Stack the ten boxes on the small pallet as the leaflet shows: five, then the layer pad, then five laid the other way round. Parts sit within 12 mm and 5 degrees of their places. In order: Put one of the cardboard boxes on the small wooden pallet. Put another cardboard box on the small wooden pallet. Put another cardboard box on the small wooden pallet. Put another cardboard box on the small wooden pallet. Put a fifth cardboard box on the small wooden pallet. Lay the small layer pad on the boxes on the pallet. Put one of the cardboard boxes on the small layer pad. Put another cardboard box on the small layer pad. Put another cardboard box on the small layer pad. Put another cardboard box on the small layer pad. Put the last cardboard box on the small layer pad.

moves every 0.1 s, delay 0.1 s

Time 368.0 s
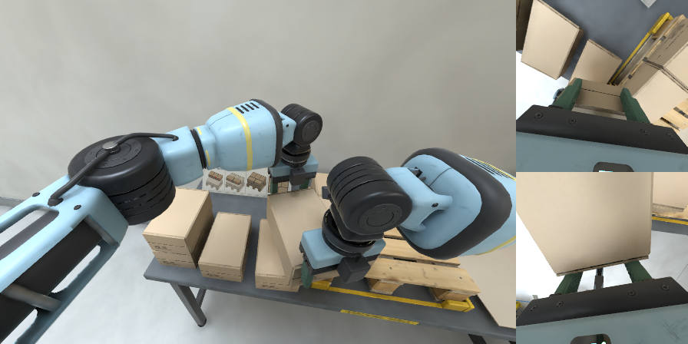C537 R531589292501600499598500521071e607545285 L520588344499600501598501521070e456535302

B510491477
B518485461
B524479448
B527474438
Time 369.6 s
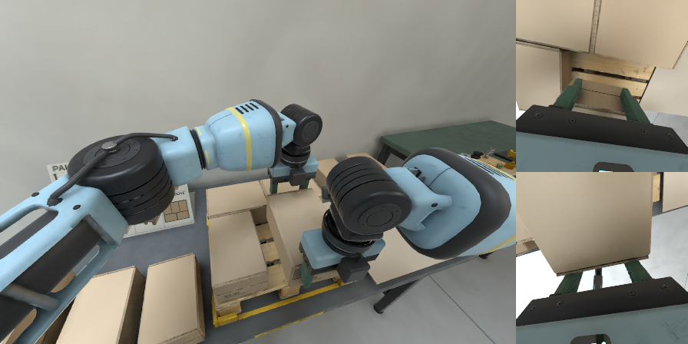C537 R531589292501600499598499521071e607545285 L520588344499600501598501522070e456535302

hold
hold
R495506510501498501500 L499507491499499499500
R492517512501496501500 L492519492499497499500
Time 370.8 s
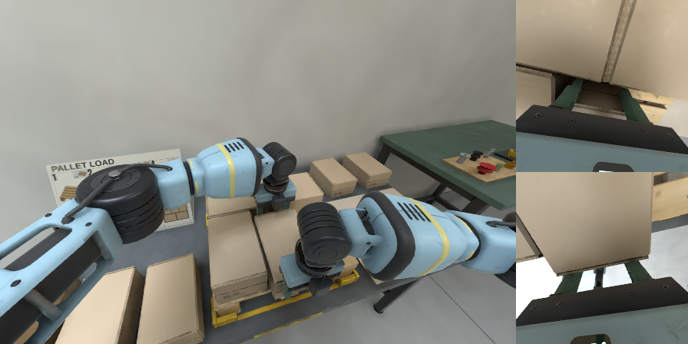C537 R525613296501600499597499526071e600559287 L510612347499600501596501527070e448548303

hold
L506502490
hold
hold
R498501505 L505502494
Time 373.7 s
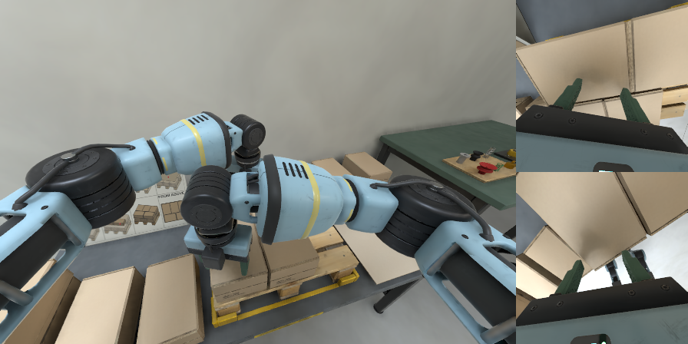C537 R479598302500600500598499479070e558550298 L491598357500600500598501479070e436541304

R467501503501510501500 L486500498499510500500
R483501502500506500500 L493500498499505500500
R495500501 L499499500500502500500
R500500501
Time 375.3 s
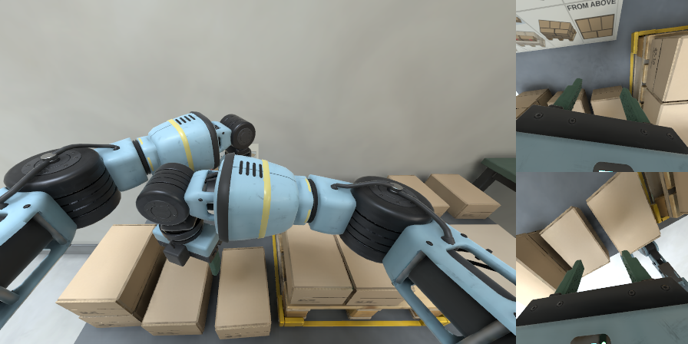C537 R467598303500600500594500467070e548549295 L486598357500600500594500467070e435541306

B498534566
B498532563
B498528557
B498525549
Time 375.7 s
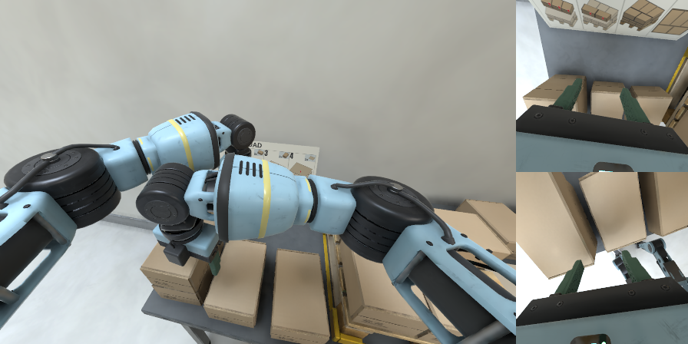C537 R468598303501600500594499467070e547549295 L486598357500600500594500467070e434541305

B499521540
B500516531
B500509520
B500504508
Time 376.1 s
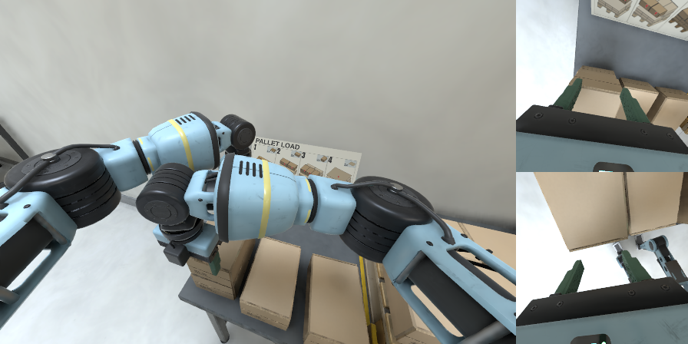C537 R468598303501600500594499467070e545549296 L486598357500600500594500467070e432541305

hold
hold
hold
hold
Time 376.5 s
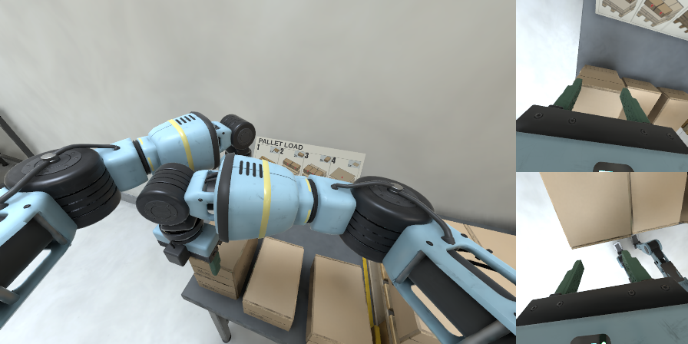C537 R467598303500600500594500467070e543549296 L486598357500600500594500467070e430541304

hold
hold
R502510500 L502509500
R503520500 L503519500
R503527501 L502527500
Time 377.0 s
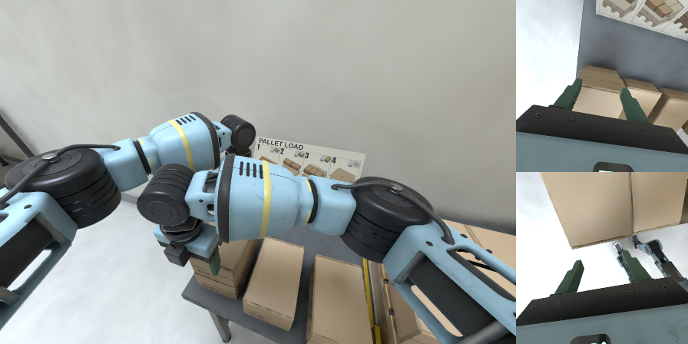C537 R468599303500600500594500467070e544550296 L486599357500600500594500467070e431542304

R501528501 L501529500
R500529500 L501529499
R501526501 L500526498
R502518504 L498518495
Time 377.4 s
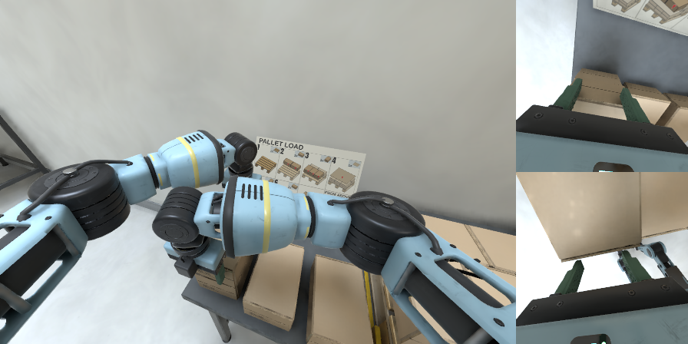C537 R468612303501600500594499467070e545557295 L487611357500600500594500467070e432549304

R503508508 L496508493
R503502509 L496503491
R503500509 L497502489e491497500
R504500510 L498502490
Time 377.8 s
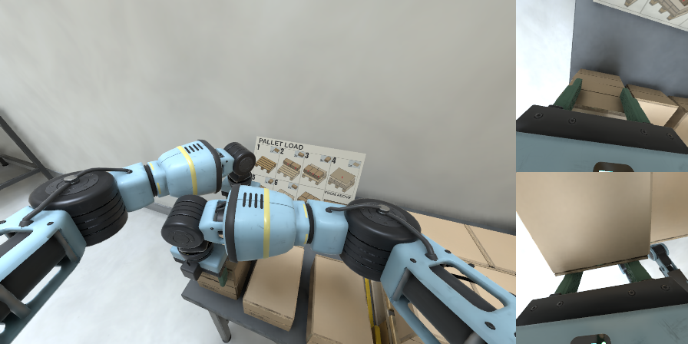C537 R469617305500600499594499467070e545560295 L486616355500600501595500468070e429550303

L498502491
hold
hold
R506491508501499500500e505491503 L500493491499500500500
R509482507501498500500 L501483490499499500500
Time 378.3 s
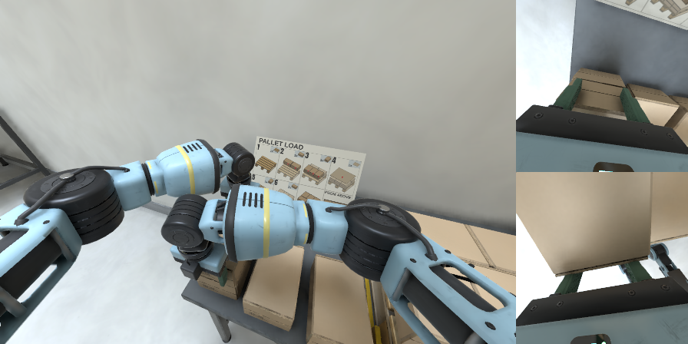C537 R469616305500600499594499467070e545560295 L486616355500600501595500468070e429550303

R519472503501495500500 L506472487499496500500
R529467497501492500500 L512468483499493500500
R536464495502490500500 L517466480499492500500
R538465493501489500500 L518467478499491500500
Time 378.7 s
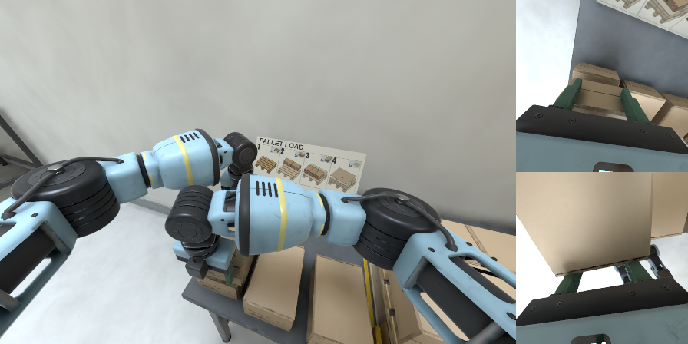C537 R475607301500600499597499474070e552554297 L488606352500600501597500475070e428545304

R539465493501489500500e538481503 L518468477498490500500e504481499
R538467494501489500500e536480501 L518469477498490500500
R532471496501491500500 L517473479499492499500
R524477499500493500500 L514479480499494499500
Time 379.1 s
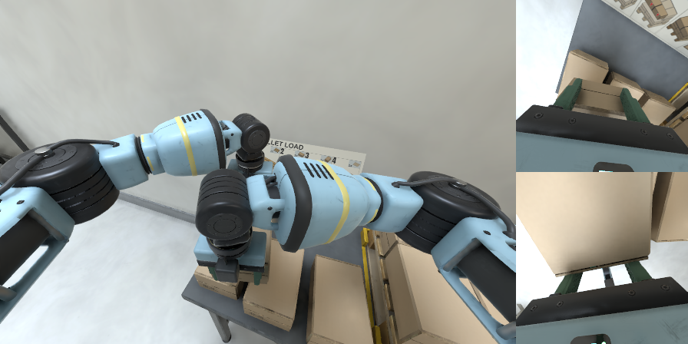C537 R491593294500600499600499491070e567547298 L495592347499600501600501492070e431538304

R514485504501496500500 L509487485
hold
R501496509
hold
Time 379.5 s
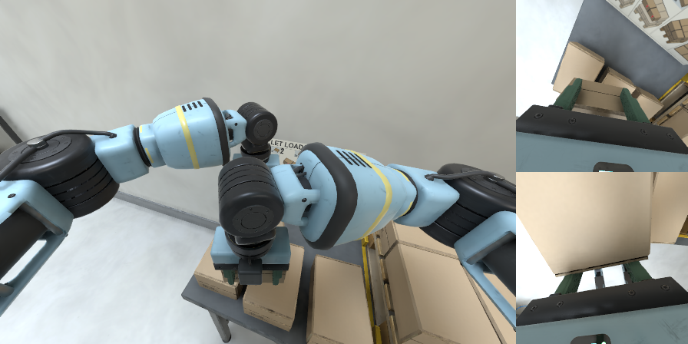C537 R497588291501600499600499498070e572545298 L498587344500600501600500498070e432535304

hold
B500498498
B500494494
B500490490
B500487486
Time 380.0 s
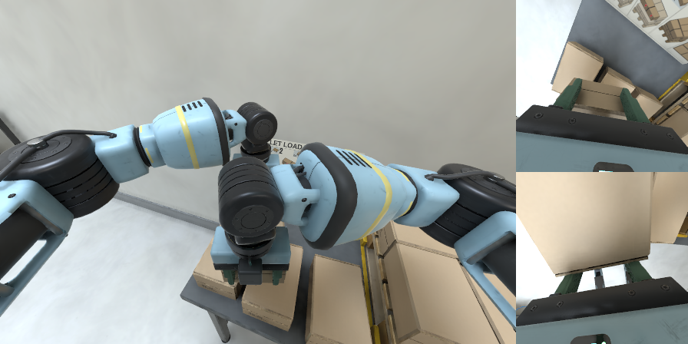C537 R497588291501600499600499498070e573545298 L498587344500600501600500498070e432535304

B500484483
B499480479
B499477476
R502496509501500501500 B499474473
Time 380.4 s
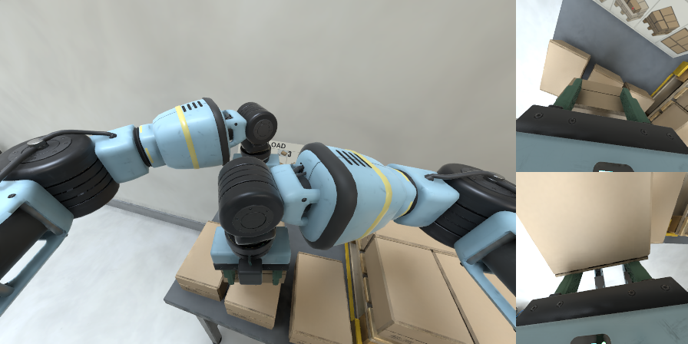C537 R497588291501600499600499498070e573545297 L498587344500600501600500498070e432535304

B499471470
B499468467
B499467465
B499466464
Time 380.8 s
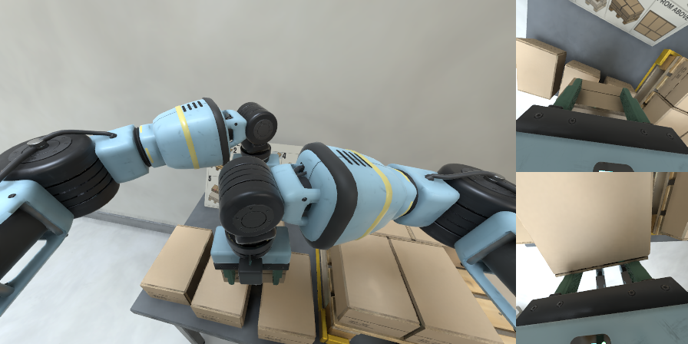C537 R497588291501600499600499498070e573545298 L498587344500600501600500498070e432535304

B499464462
B499462461
B498462461
B498462461
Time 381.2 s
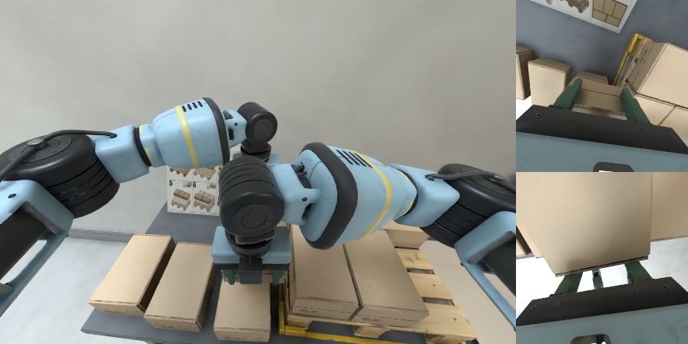C537 R497588291501600499600499498070e576545296 L498587344500600501600500498070e436535304

B498463460
B499463461
B499464463
B499465464
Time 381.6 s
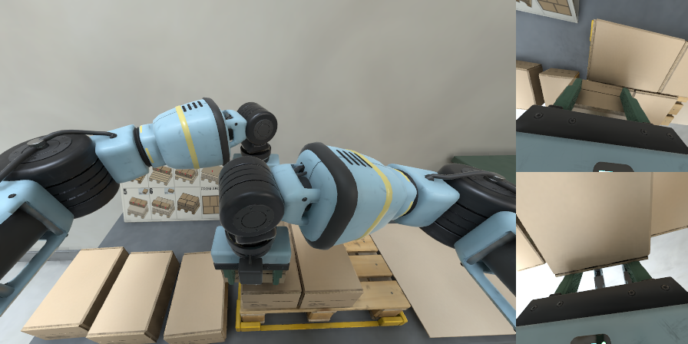C537 R497588291501600499600499498070e572545298 L498587344500600501600500498070e432535304

B499467465
B499469467
B499472470
B499474473
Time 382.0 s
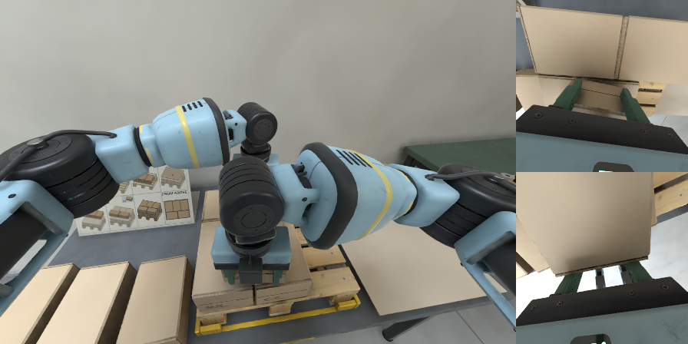C537 R497588291501600499600499498070e572545298 L498587344500600501600501498070e432535304

B499477476
B499480480
B500484483
B500487486
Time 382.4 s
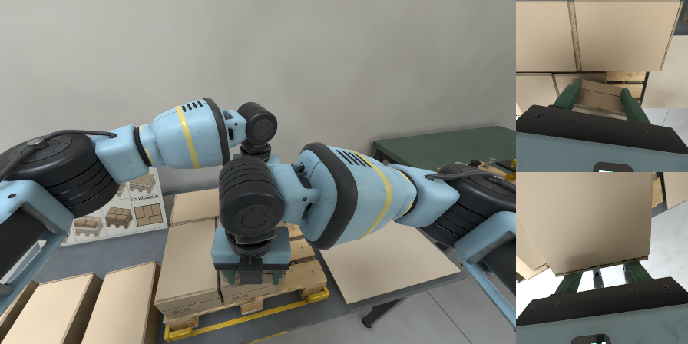C537 R497588291501600499600499498070e572545298 L497587344499600501600501498070e432535304

B500491490
B500495495
hold
hold
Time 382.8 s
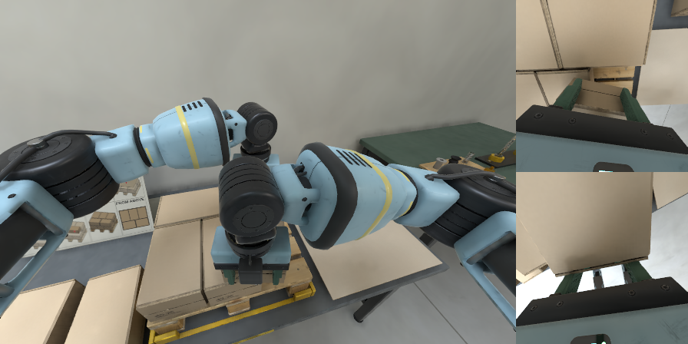C537 R497588291501600499600499498070e572545298 L497587344499600501600501498070e431535304

hold
hold
hold
hold
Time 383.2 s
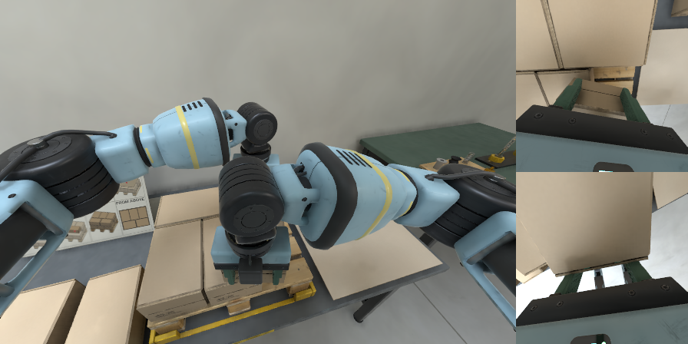C537 R497588291501600499600499498070e572545298 L498587344500600501600500498070e432535304

R513496508501497501500 L511498489499498500500
R527496508501494501500 L519498489499495500500
R541496508501491501500 L528498488499492499500
R549497508501488500500 L533499487499490499500
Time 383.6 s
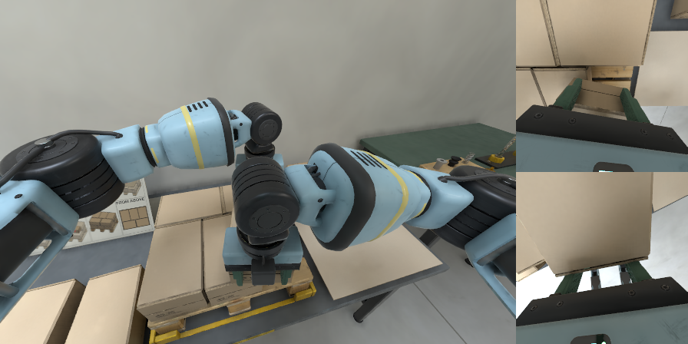C537 R503588291501600499600499503070e579545297 L501587343499600501600501503070e435535304

R548502508501488500500 L533504486499490499500
R542509508501490501500 L530511485499491499500
R529523508501493501500 L523526486500494499500
R517535508501496500500e520517487 L517537488500497499500e509517500
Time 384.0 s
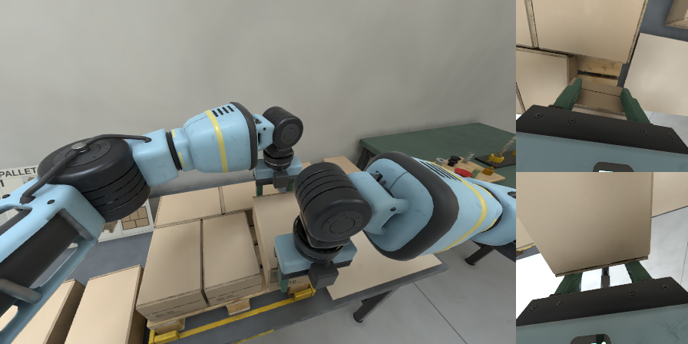C537 R523591290501600499598499520070e598548290 L511590342499600500598501521070e445537303

R509535508501498501500e512516491 L513537489e507517498
R505527508501499501500 L511529489499500499500e507515499
R502513508 L509516489
hold
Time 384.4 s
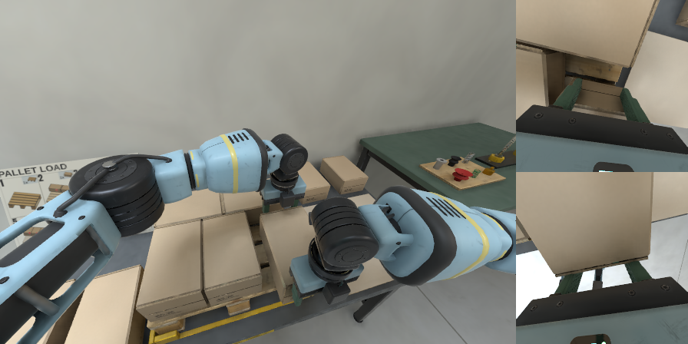C537 R529606290501600498597500525070e605556285 L515605341499600501597501526070e449545303

R498496509
hold
R497496509 L506499490
R491498512 L501500494
